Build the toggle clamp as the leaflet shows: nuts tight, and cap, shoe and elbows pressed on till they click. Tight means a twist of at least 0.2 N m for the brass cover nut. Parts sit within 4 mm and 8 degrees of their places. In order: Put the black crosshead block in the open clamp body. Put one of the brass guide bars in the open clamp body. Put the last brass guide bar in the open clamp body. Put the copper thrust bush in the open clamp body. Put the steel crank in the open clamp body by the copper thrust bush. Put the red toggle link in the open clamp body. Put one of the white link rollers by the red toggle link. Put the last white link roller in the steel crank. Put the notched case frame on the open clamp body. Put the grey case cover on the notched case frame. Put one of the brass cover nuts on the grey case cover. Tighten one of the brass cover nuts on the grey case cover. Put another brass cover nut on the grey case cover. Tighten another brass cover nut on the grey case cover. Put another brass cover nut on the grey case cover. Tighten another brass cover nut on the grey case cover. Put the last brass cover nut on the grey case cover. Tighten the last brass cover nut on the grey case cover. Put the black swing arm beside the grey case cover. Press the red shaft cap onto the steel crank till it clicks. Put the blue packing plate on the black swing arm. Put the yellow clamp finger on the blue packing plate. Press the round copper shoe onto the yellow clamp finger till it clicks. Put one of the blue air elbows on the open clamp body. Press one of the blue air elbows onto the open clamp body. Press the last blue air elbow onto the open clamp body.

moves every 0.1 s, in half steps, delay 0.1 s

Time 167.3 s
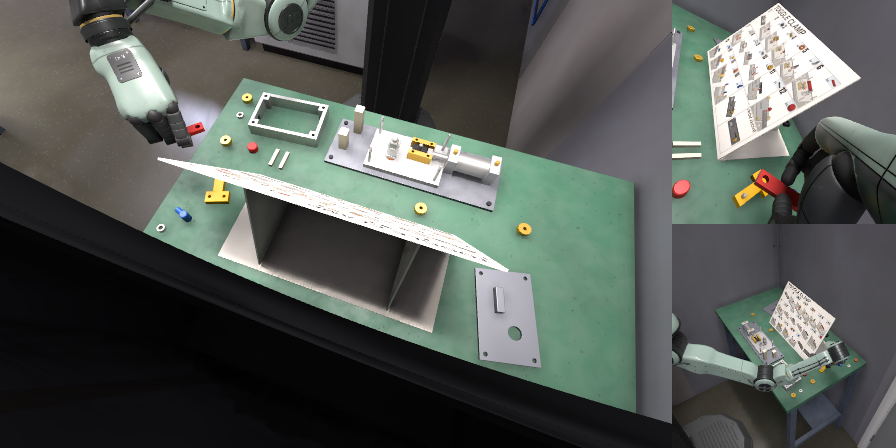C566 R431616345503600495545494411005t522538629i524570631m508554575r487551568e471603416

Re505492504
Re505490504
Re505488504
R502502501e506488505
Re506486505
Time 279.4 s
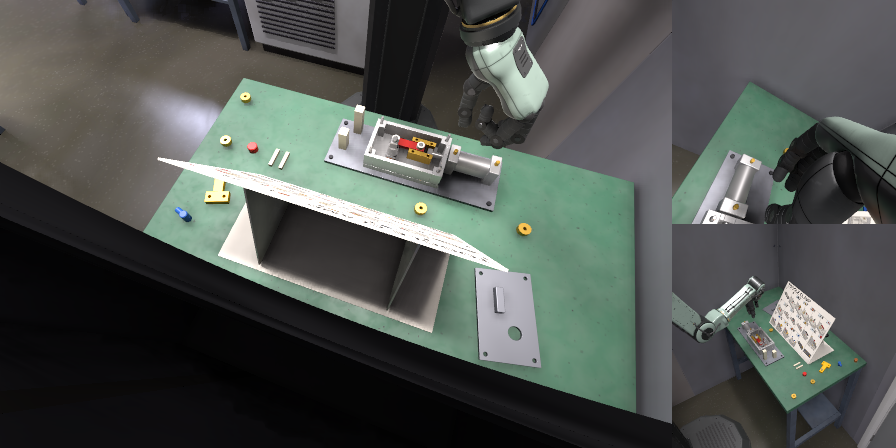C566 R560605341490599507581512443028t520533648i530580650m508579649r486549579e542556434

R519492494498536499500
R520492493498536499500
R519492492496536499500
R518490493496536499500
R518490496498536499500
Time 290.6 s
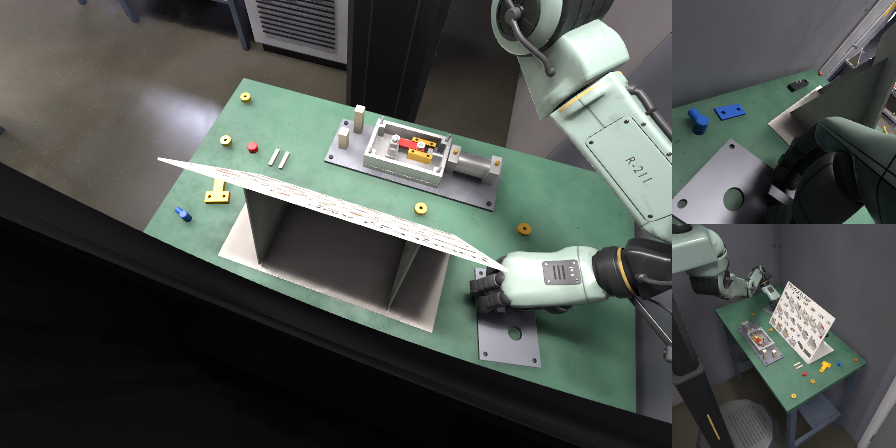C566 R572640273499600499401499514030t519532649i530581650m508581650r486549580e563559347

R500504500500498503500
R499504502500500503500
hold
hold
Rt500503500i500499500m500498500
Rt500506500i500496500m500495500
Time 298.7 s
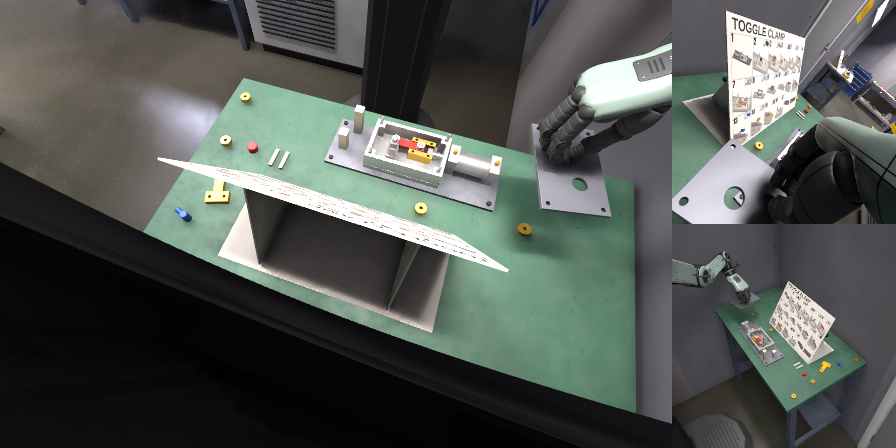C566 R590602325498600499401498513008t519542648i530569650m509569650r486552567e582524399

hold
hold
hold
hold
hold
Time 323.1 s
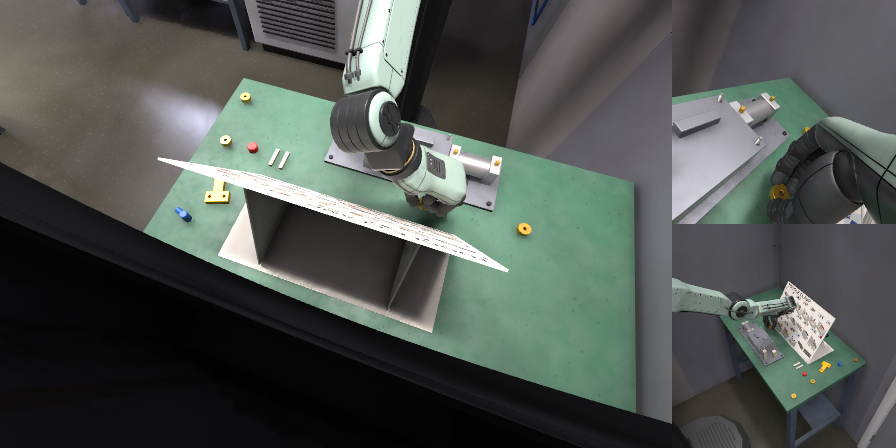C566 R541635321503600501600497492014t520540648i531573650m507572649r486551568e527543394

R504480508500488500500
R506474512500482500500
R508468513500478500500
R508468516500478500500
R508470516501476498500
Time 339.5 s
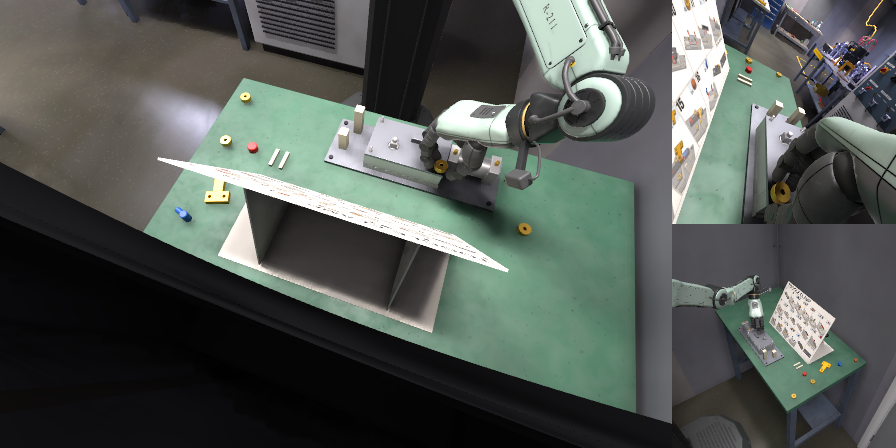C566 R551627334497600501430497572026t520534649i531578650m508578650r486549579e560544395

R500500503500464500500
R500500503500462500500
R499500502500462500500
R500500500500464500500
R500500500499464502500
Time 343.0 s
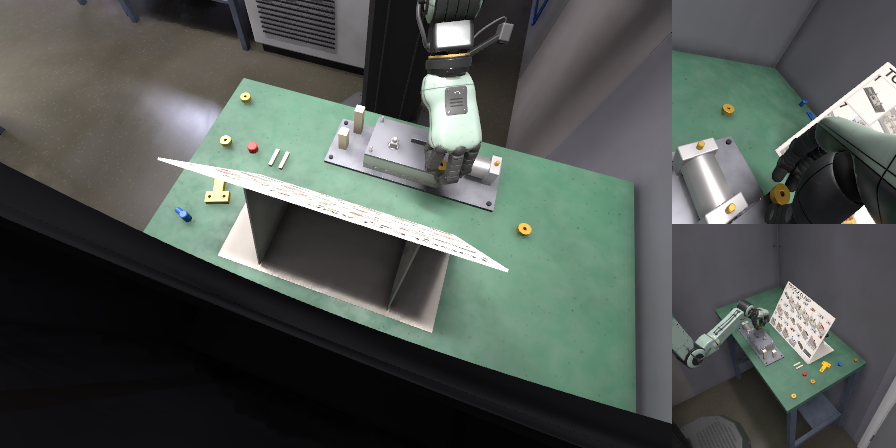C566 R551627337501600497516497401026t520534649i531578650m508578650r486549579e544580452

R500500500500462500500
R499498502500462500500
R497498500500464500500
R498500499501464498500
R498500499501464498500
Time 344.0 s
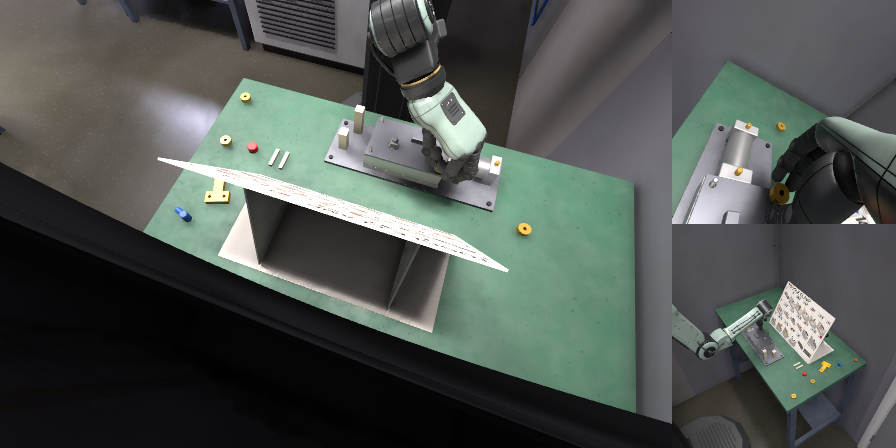C566 R550627337503600498577497437026t520534649i531578650m508578650r486549579e538575438

R501498498500464500500
R501498498500462500500
R500500500501462498500
R498500499501464498500
R498498499500464500500
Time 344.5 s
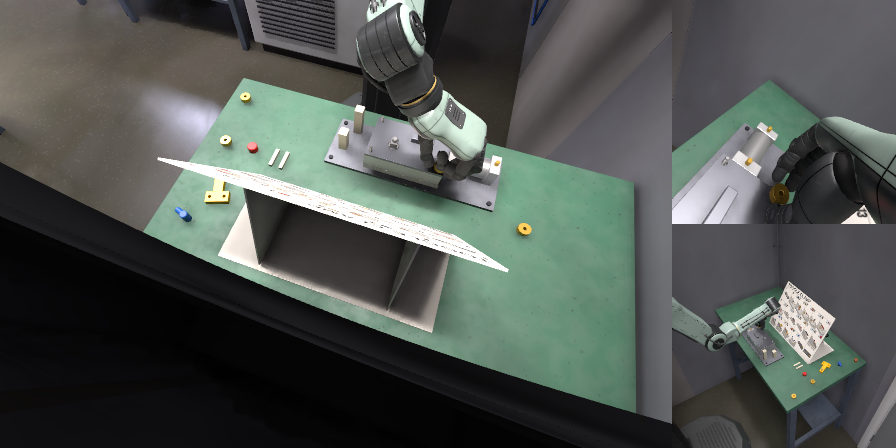C566 R549627337503600499595497468026t520534649i531578650m508578650r486549579e535570427

R500498500502464501500
R500500500502464501500
R500500500500462500500
R500498500500462500500
R501498498502464501500
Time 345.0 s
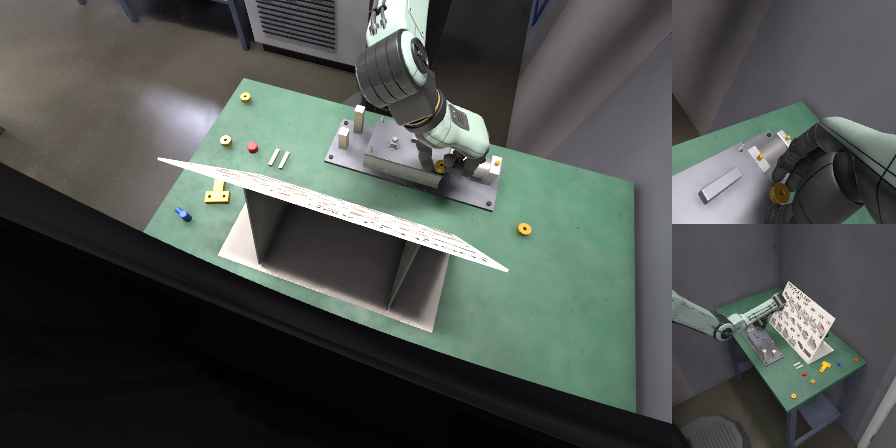C566 R549626336503600500600497504026t520534649i531578650m508578650r486549579e533563415

R501500498502464501500
R500500500500464500500
R500498500500466500500
R500498497500478500500
hold
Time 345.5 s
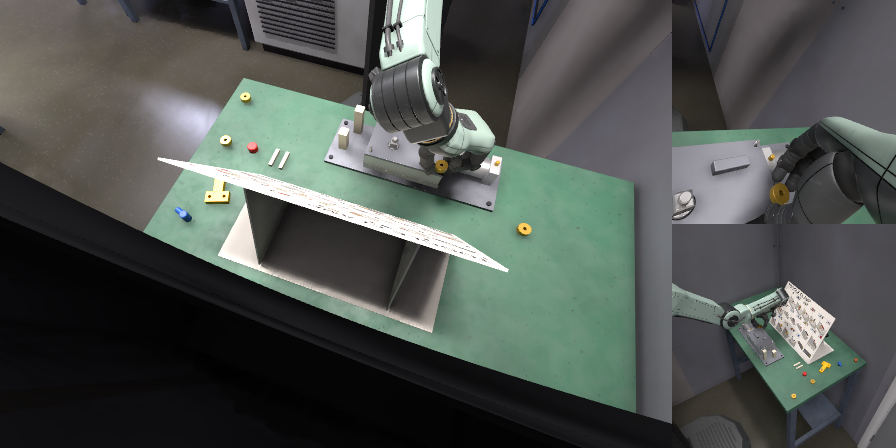C566 R549626336503600501593497537026t520534649i531578650m508578650r486549579e534554403

hold
hold
R500500503502486501500
R500500500502468501500
R501498498500462500500
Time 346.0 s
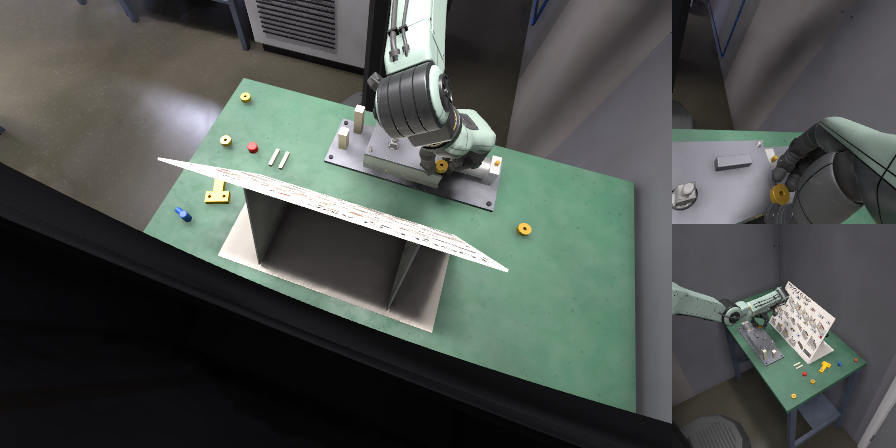C566 R549626336502600502589497545026t520534649i531578650m508578650r486549579e534551400

R501498498500466500500
R500500500500480500500
hold
hold
hold
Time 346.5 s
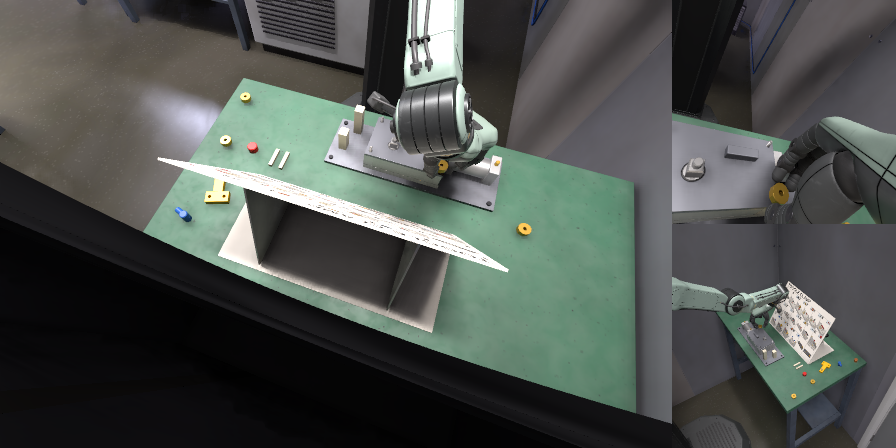C566 R549626335502600502578497562026t520534649i531578650m508578650r486549579e536542392

hold
hold
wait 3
R502500501t500501500i500499500m500499500
Rt500505500i500495500m500496500
R500500503m500496500
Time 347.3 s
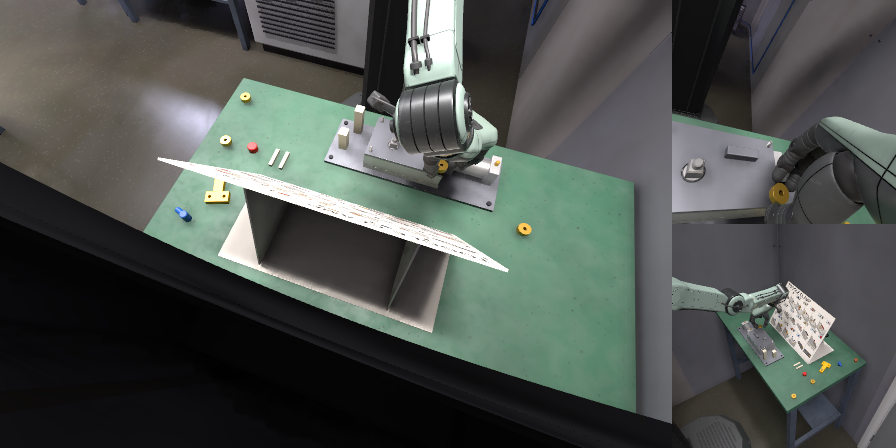C566 R549626335502600502578497562026t520534649i531578650m508578650r486549579e536543393

R499500502t499504500i500495500m500495500
Rt500499500i500495500m500495500
Ri499499500m500495500
Rt501508498i499497499m500498499r500500499
Rt502517496i498494498m500495497r500500497
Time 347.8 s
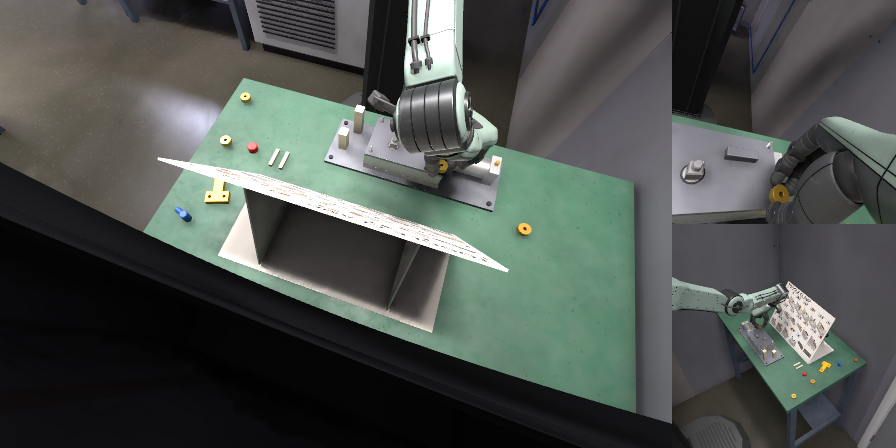C566 R549626336502600502578497562018t519536649i531572650m508572650r486549579e536543393

Rt502523493i498491497m500493496r500500496
Rt502521494m500492496
Ri499489496m499490496r500500497
Rr500500497
Rt502520493r500500497
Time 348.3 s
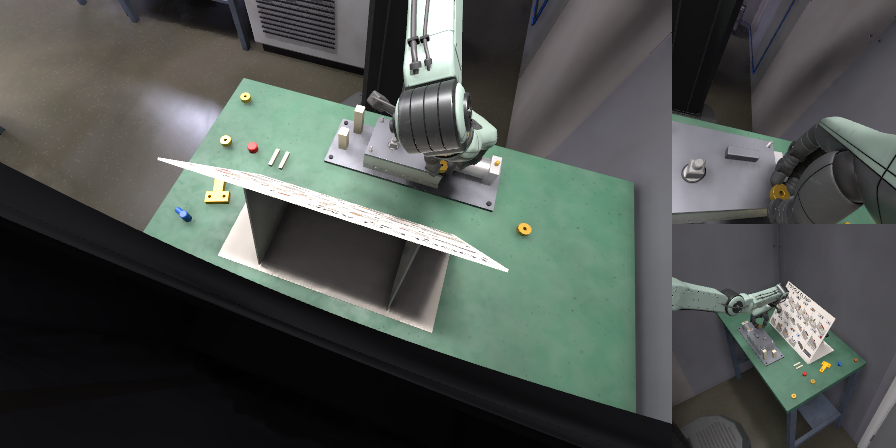C566 R549626336502600502578497562014t519539649i531572650m508572649r486549574e536543393

R500500500500502500500i498491497m500491496r500501497
R500500500500514500500
R500500500500528500500r500501497
R502500501500536500500
R502500501500538500500r500501497
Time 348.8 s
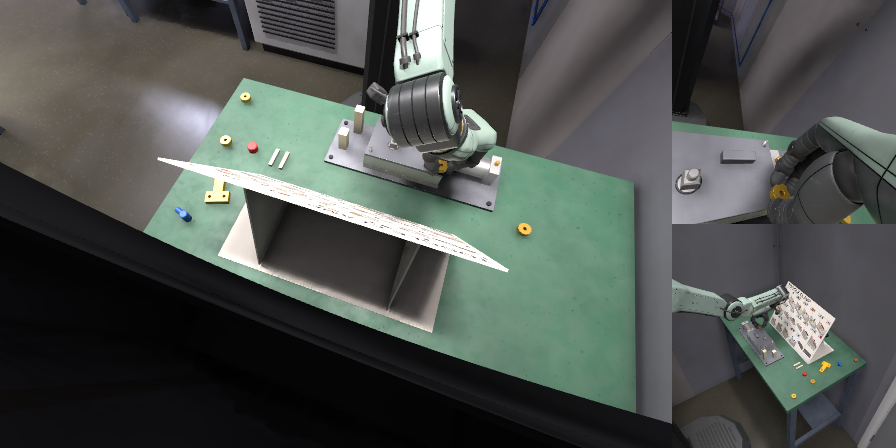C566 R549626336502600502585497553014t520540648i532571650m508572650r486550570e535547396

R500500500500536500500
R500500500500536500500
R502500501498536499500
R502500501498536499500
R500500500500536500500
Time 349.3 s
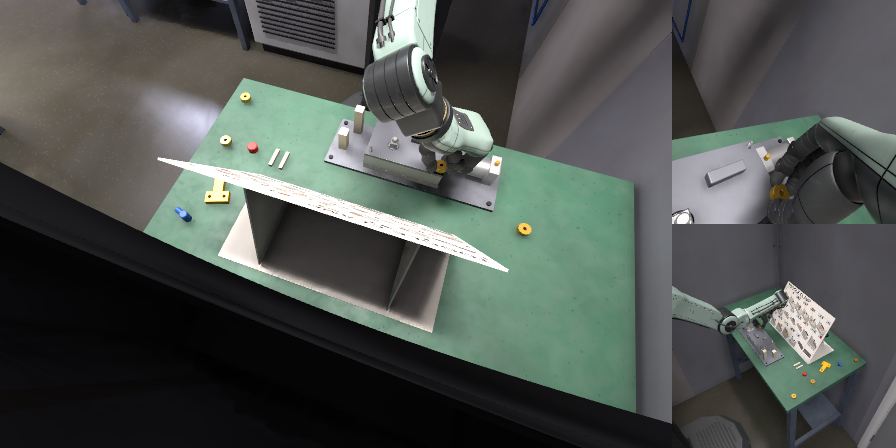C566 R549626336503600501599497517014t519539648i531571650m508572649r486551567e533558408

R500500500500536500500
R502500501498536499500
R502498501498536499500
R500498500500536500500
R502500501500536500500
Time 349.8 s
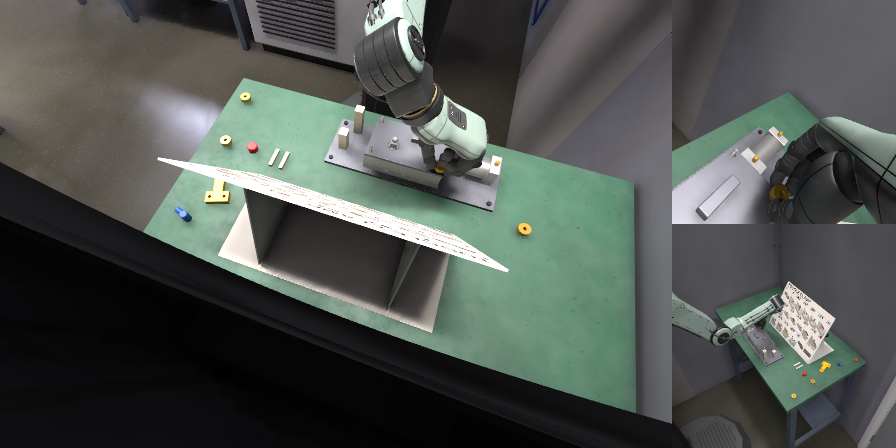C566 R549626337503600500598497481014t519539648i531571650m508572650r486551567e534566420

R502500501499536502500
R502500501499536502500
R500500500500536500500
R500500500500534500500
R502500501500534500500
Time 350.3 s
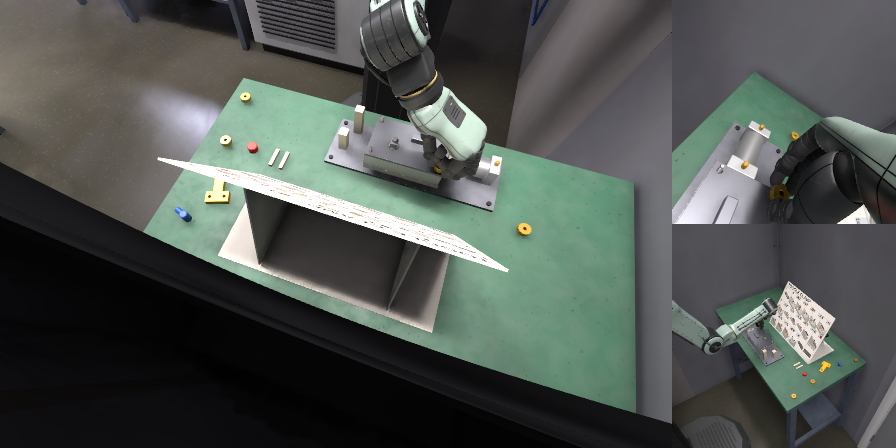C566 R549626337503600500586498449014t519540648i532571650m508572649r486551567e536572431

R502500501498536499500
R500498500497536500500
R500498500499534502500
R500498500500520500500
R500498500500506500500
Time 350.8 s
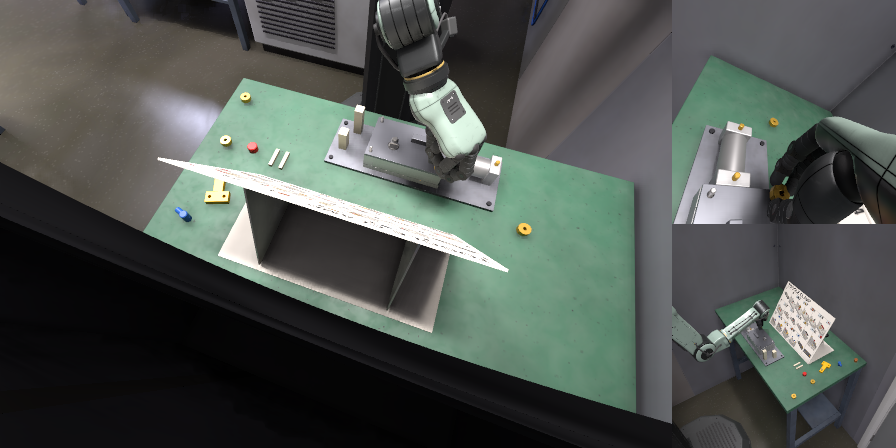C566 R550626337502600498566497425014t519540648i532571650m508572650r486551567e539577441

hold
hold
hold
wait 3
R500498500500516500500
R500498500500532500500
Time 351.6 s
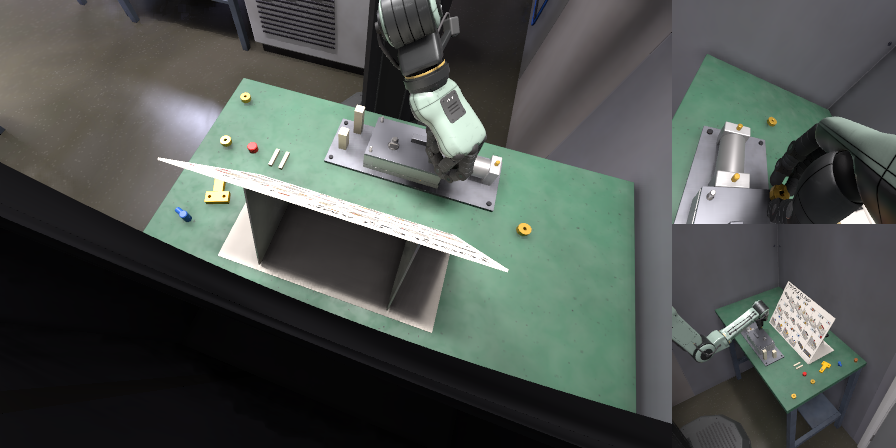C566 R550626337502600498563497422014t520540648i532571650m508572649r486551567e539577442

R500498500500536500500
R500498500500536500500
R500498500499536502500
R500498500499536502500
R500498500500536500500
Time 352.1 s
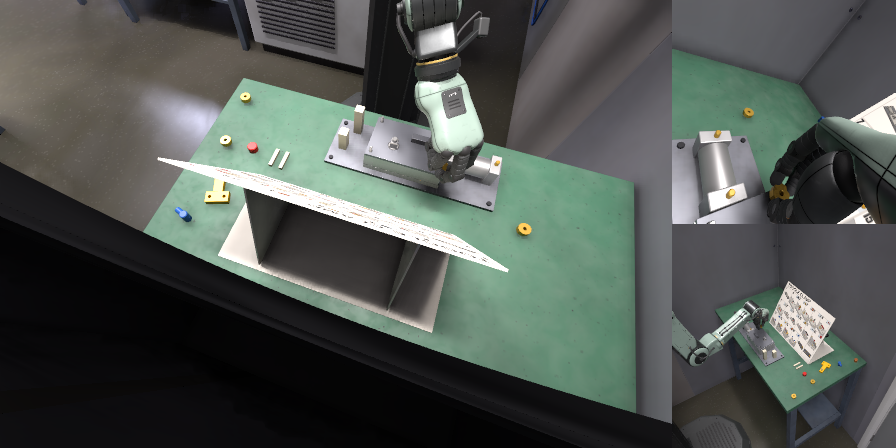C566 R550626337502600498536497407014t520540648i532571650m508572649r486551567e542579449

R500498500500536500500
R500498500499536502500
R500498500499536502500
R500498500500536500500t501519494m500490496r500501500
R500498500500536500500
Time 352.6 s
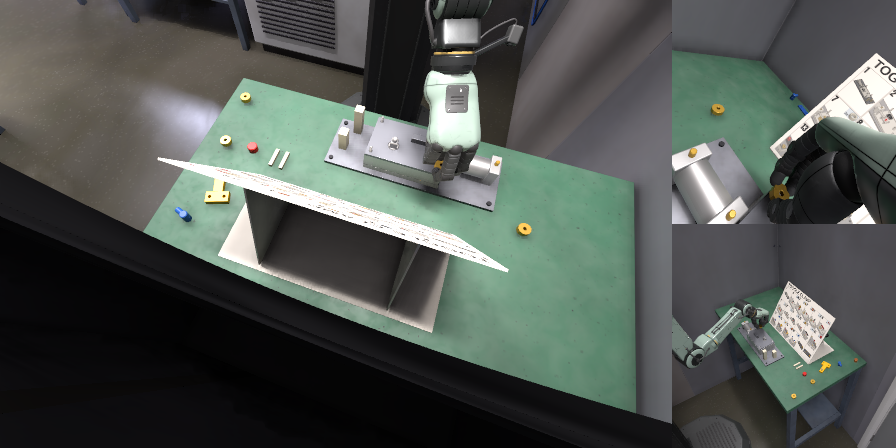C566 R551626337501600497501497400014t520540648i532571650m508572649r486551567e544580453

R500498500500536500500
R500498500500536500500
R500498500502536501500
R500498500502536501500
R500498500500536500500
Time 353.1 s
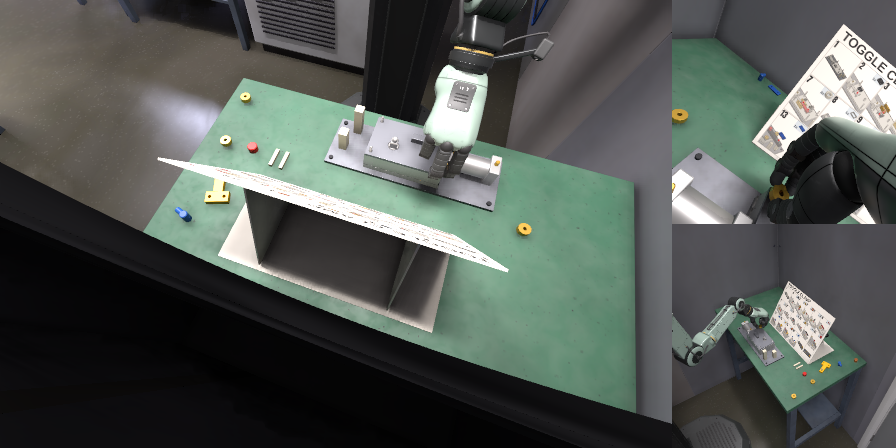C566 R551626337500600497463498407014t519539648i532571650m508572650r486552567e546580452

R502498501500536500500
R502498501500536500500
R500498500500536500500
R500498500502534501500
R500498500502532501500
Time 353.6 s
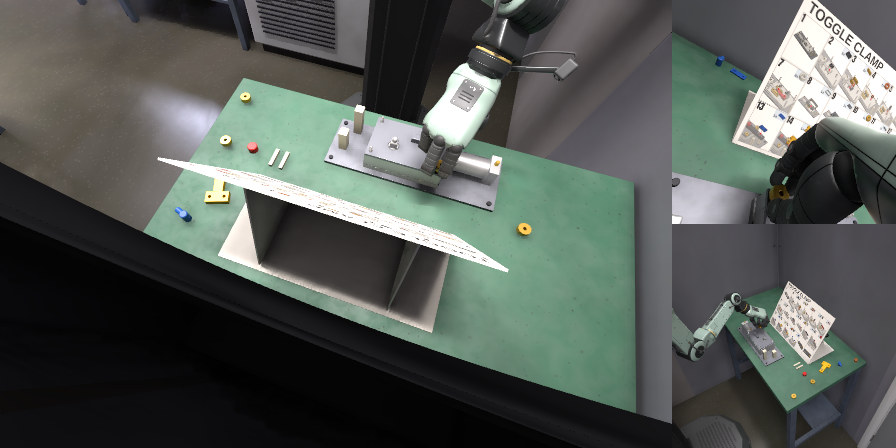C566 R551626336499600497436497423014t519540648i532571650m508572650r486552567e549578447

R500498500500520500500
hold
hold
R500498500502516501500
R500498500502532501500
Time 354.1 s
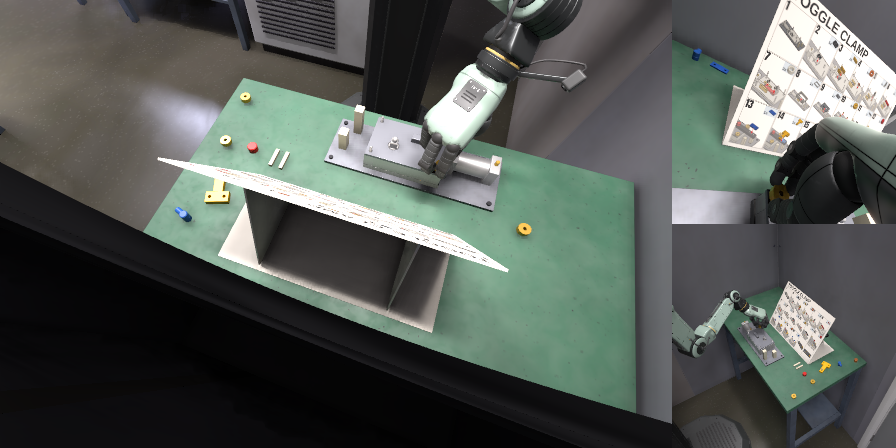C566 R551626336499600497424497435014t519540648i532571650m508572650r486552567e551577444

R500498500500536500500
R500498500500536500500
R500498500500536500500
R500498500500536500500
R500498500502536501500
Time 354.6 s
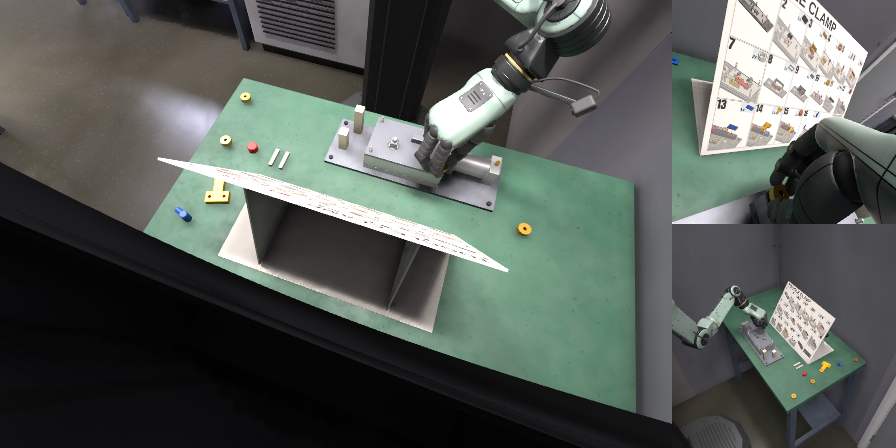C566 R552626336498600498406497465014t519540648i532571650m508572650r486552567e555574435

R500498500503536500500
R500498500501536498500
R500498500500536500500
R500498500500536500500
R500498500500536500500
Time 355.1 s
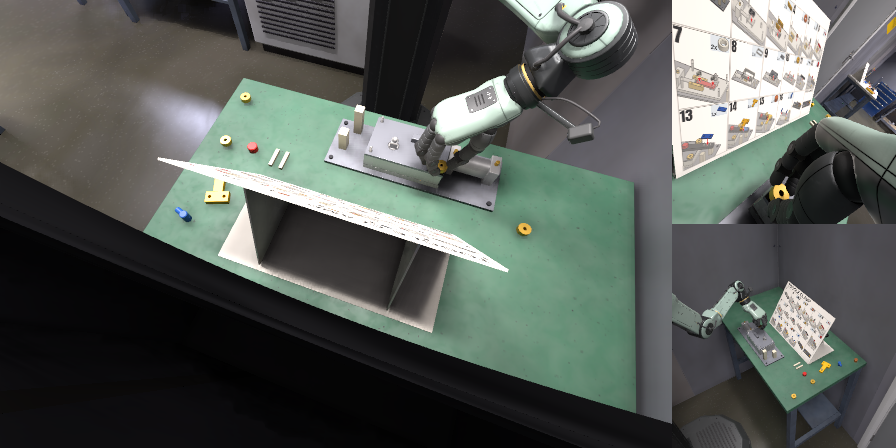C566 R551626335497600499400497500014t519540648i532571650m508572650r486552567e558568424

R500498500500536500500
R500498500501536498500
R500498500501536498500
R500498500502536501500
R500498500502534501500
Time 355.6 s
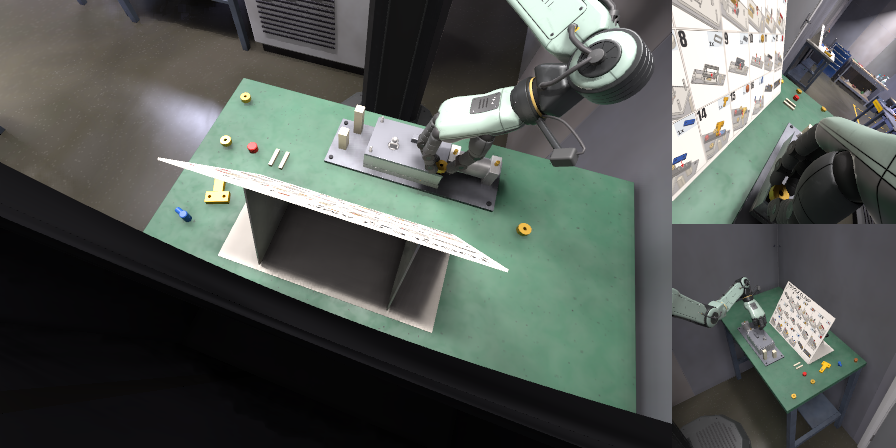C566 R551626335497600500406497535014t519540648i532571650m508572650r486552567e560561413

R500498500501534498500
R500498500500536497500
R499498502500536500500
R500498500500536500500
R500498500501534498500
